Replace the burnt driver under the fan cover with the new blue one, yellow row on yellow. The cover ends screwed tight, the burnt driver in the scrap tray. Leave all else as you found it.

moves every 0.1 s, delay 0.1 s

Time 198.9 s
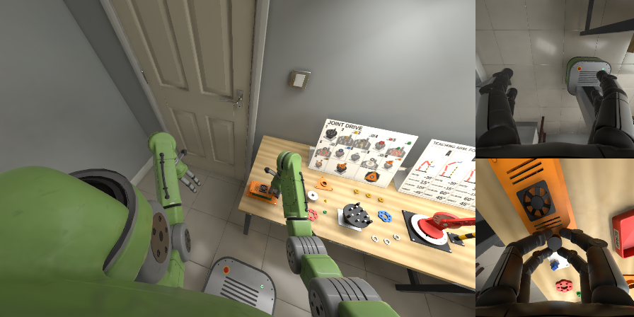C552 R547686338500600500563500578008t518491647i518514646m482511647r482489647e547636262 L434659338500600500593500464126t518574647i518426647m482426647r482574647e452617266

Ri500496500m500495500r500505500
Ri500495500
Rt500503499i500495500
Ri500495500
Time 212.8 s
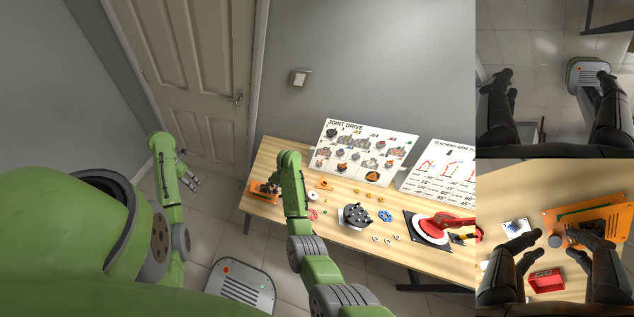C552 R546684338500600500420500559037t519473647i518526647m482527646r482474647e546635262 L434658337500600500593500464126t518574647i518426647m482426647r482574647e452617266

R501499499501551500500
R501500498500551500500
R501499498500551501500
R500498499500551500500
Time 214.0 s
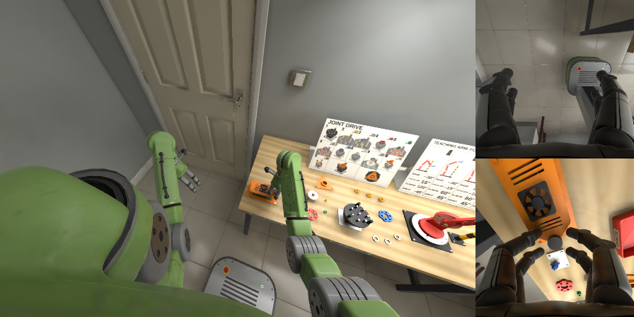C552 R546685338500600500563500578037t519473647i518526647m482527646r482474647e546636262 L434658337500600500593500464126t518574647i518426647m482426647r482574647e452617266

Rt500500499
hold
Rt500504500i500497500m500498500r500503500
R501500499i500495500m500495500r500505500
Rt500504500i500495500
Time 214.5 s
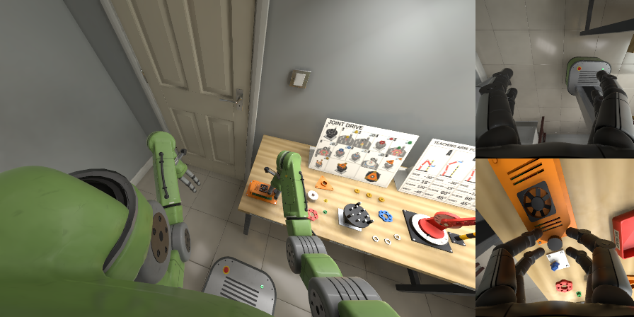C552 R546686338500600500563500578033t518475647i518525647m482526646r482475647e546636262 L434658337500600500593500464126t518574647i518426647m482426647r482574647e452617266

Rt500505500i500495500m500496500r500505500
Rt500505500i500499500m500496500r500505500
Rt500505500m500496500r500505500
Rt500505500i500500499m500496500r500505500
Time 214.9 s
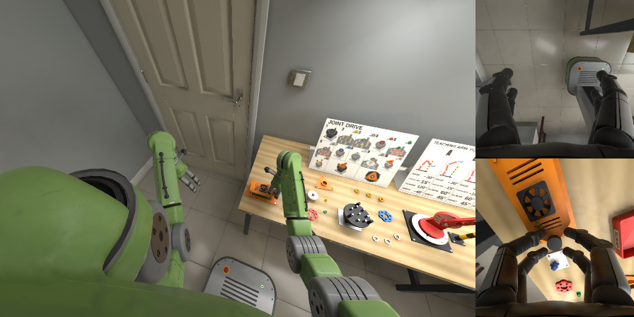C552 R547686338500600500563500578026t518480647i518522647m482521646r482481647e546636262 L434658338500600500593500464126t518574647i518426647m482426647r482574647e452617266

Rt500505500m500496500r500505500
Rt500505500m500496500r500505500
Rt500505500m500496500r500505500
Rt500505500m500496500r500505500
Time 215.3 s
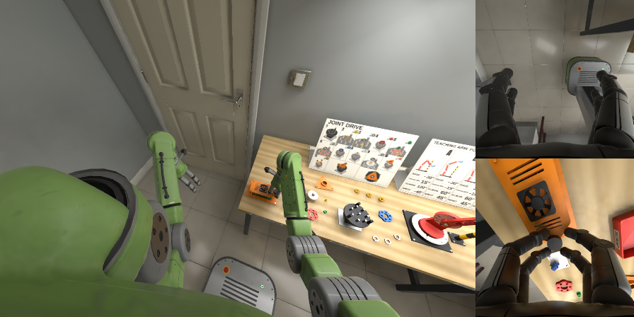C552 R547686338500600500563500578020t518486647i518523646m482516646r482487647e547636262 L434658338500600500593500464126t518574647i518426647m482426647r482574647e452617266

R501500499500497500500t500505500m500496500r500505500
R501500499500484500500t500505500i500501500m500495500r500505500
R500500499500470500500t500505500m500495500r500505500
R500500499500463500500t500504500m500495500r500504500
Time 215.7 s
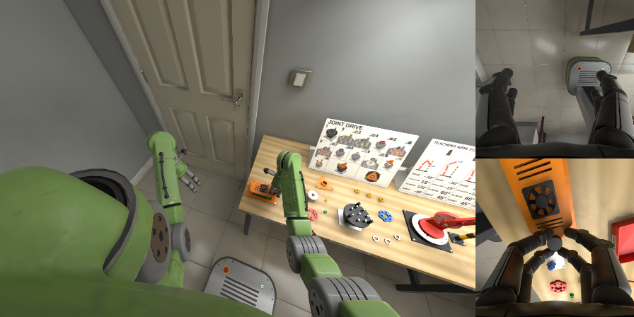C552 R547686338500600500549500587014t519493647i518523646m482511646r482492647e547636262 L434658338500600500593500464126t518574647i518426647m482426647r482574647e452617266

R501500498500462500500m500495500r500503500
R501500498501462500500m500495500
R501500498500462500500t500510495i500483495m500484492r500518491
R501500498500462500500t500521487i500466485m500469479r500534478
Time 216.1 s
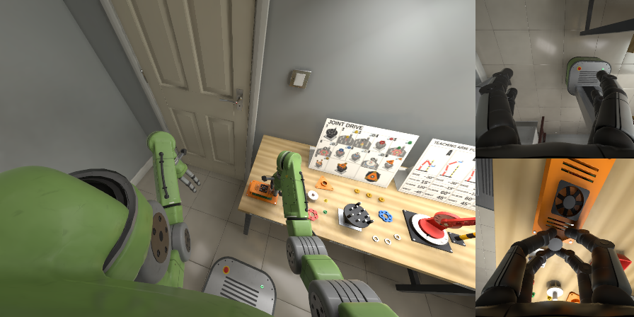C552 R547686338500600500494500600010t519497646i518523646m482507647r482494648e547636262 L434658337500600500593500464126t518574647i518426647m482426647r482574647e452617266

R501500499500461500500t499527480i500458475m500459467r500543465
R501499500500461500500t499523483i500466479
R500499500500462500500m500461469
R500499499501462500500
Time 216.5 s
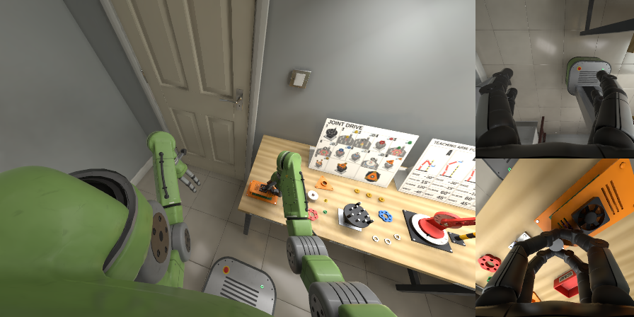C552 R547686338500600500441500581000t519504643i518513643m482505645r482496646e547636262 L434658337500600500593500464126t518574647i518426647m482426647r482574647e452617266

R501499499501462500500
R501499499500462500500
R500499499500462500500
R500499499500461500500t500521484
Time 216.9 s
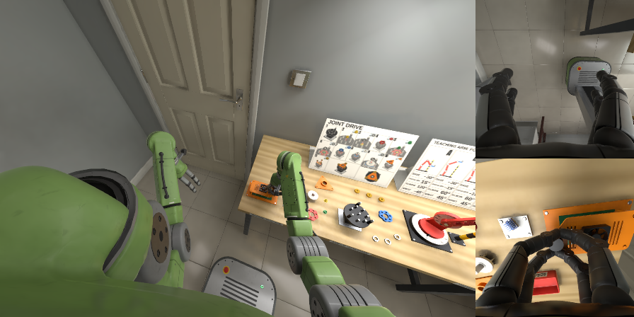C552 R547686338500600500407500536000t519504642i518513643m482505645r482496646e547635262 L434658337500600500593500464126t518574647i518426647m482426647r482574647e452617266

R500500498500461500500
R500500498500462500500
R500499498500462500500
R500499498500462500500t500522484
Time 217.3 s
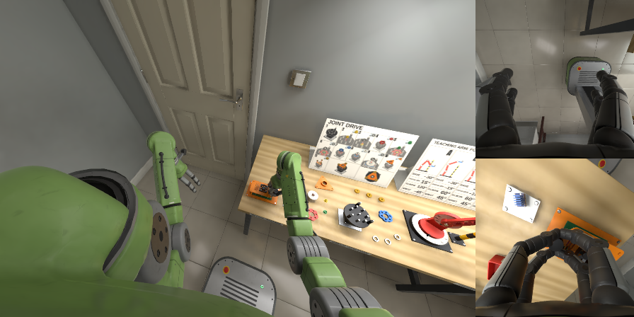C552 R547686338500600500402500479000t519504642i518513643m482505645r482495647e546634262 L434658337500600500593500464126t518574647i518426647m482426647r482574647e452617266

R499500497500461500500
R497500496499461500500
R496500495499461501500t499522484m500463471r500545465
R495500494499461501500i500466479r500547463
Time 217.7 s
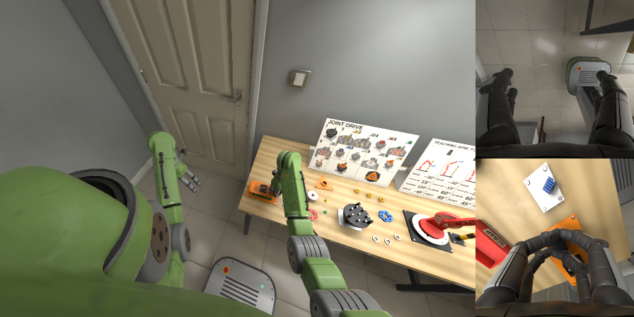C552 R547686339501600500429501430000t519504643i518513643m482498643r482490649e546633261 L433658337500600500593500464126t518574647i518426647m482426647r482574647e451617265

R495501493499460501500m500470475r500550461
R494502493499459502500t500522484r500553459
R493503494498459502500m500478482
R490503494498460502500m500483486r500557457
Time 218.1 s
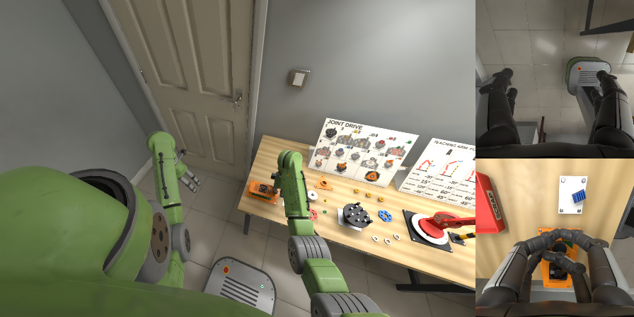C552 R548685339502600502477502403000t519504643i518513643m482486635r482482652e545632261 L433658337500600500593500464126t518574647i518426647m482426647r482574647e450617265

R487503492497459502500m500484487
R485503490497458503500t500521484
R482504487496458503500
R480504485496457504500r500558457
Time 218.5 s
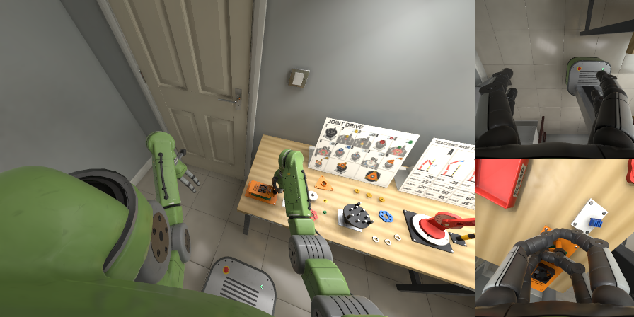C552 R549684340504600503532502405000t519504643i518513643m482485635r482481652e545631260 L432658336499600499593500464126t518574647i518426647m482426647r482574647e449617263

R478504483495457504500
R496497496500503499500r500556458 B500500500
Rt499522484r500555459
R512498508502510499500m500482488
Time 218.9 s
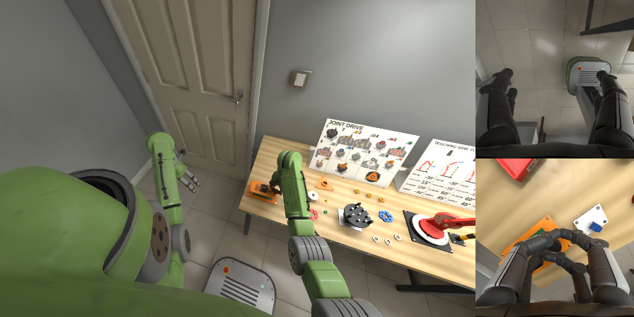C552 R551683342506600505550501413000t519504643i518513643m482488634r482484650e548631262 L434658337500600500593500464126t518574647i518426647m482426647r482574647e453617266

Rr500555459
Rt500522484
R501498498
R498495498499500501500t500521484r500553460
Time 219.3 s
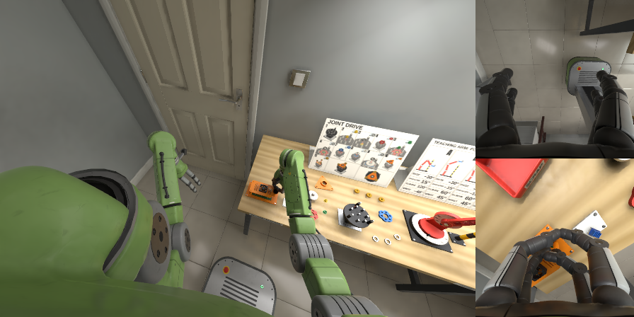C552 R551684341505600504548501412000t518504643i518513643m482488634r482485650e546630262 L433658337500600500593500464126t518574647i518426647m482426647r482574647e451617265

R497494499498500502500t500522484r500554459
R499494499498500502500
R501495499498500502500
R502494499498500502500
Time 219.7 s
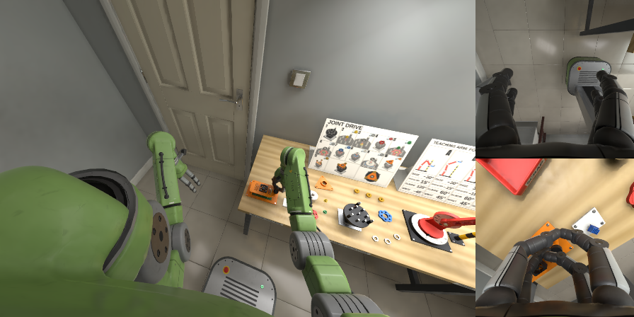C552 R552682342503600502548500413000t519504643i518513643m482488634r482485650e548629264 L434658337500600500593500464126t518574647i518426647m482426647r482574647e452617266

R502494500498500502500t500521485i500466480m500482489r500553461
Rt500521484i500466479m500481488r500553460
R500498499
hold
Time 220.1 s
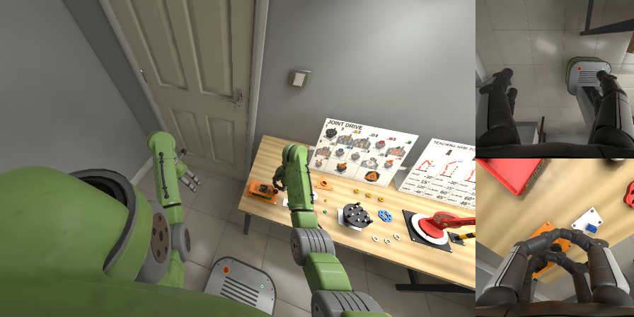C552 R551680342500600500548499412000t519504643i518513643m482488634r482485650e548628266 L434658337500600500593500464126t518574647i518426647m482426647r482574647e452617266

hold
Rt499518488i500471485m500485492r500547470
Rt499505497i500482493m500497502r500532484
Rt500473510i500512507m500531517r500501500
Rt500443509i500538508m500562517r500463502
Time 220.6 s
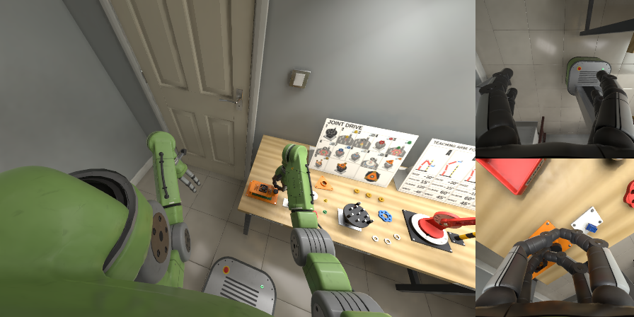C552 R551680342500600500548499412000t518501644i518512644m482490636r482485651e548628266 L434658337500600500593500464126t518574647i518426647m482426647r482574647e452617266

Rt500431502i500552505m500579507r500442497
Ri500545498
Rt500476494i500530494m500531493r500470493
hold
